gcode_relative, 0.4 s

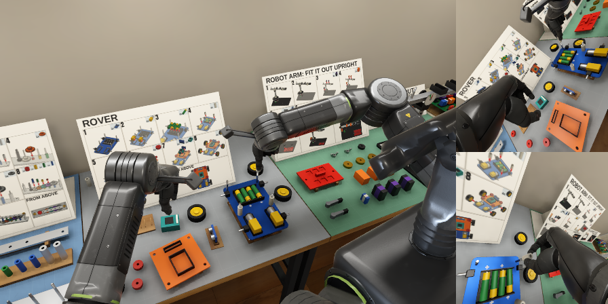R 517 18 129, 0 0 -100, 80 -60 0, 2, tips 16 34 125, 17 57 126, 6 45 62, -10 43 56, -22 42 51. L 444 317 192, 0 0 -100, -80 60 0, 16, tips 15 -25 124, 15 -69 126, 6 -44 74, -10 -40 66, -21 -39 60. Base. Camera -50 439 758, 67 -37 -64, -48 -88 0

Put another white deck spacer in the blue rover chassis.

T1 G91 G1 X-0.1 Y2.0 Z-2.1 A0.0 B0.0 C0.0 S0.0
T2 G91 G1 X0.0 Y0.0 Z0.0 A0.0 B0.0 C0.0 S16.2
